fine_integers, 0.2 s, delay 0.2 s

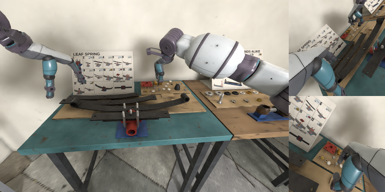R 897 -138 130, -1 0 -100, 100 1 -1, 21, tips 24 29 134, 25 86 135, 8 54 93. L 698 276 203, 0 0 -100, -91 41 0, 119, tips 21 14 152, 30 -130 154, 6 -130 154. Base. Head -4 31. Camera 268 -6 400, 85 -6 -52, -7 -100 0
89746,-13772,13005,-22072,-22277,171,2070,2390,2878,13357,2526,8558,13507,822,5416,9277,69824,27563,20263,-17014,26398,15,11900,2140,1351,15194,2991,-12961,15359,580,-13012,15448,0,0,0,-695,5418

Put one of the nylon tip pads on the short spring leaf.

96934,-18431,10934,-22135,-22315,53,1505,2395,3133,13283,2537,8247,13434,883,5418,9145,69810,27568,20359,-17014,26402,8,11900,2140,1351,15194,2991,-12960,15360,580,-13012,15448,1,-2,1,-691,5419
